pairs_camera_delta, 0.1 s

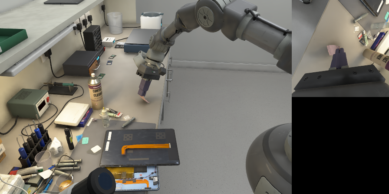R -17 -19 1004, -32 90 30, -74 -5 -67, 2. Camera 1348, -1 -83 -56

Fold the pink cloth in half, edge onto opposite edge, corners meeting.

position x=+6 y=+3 z=+7 rotation rx=-6.8 ry=-4.9 rz=+8.0 grip=-2
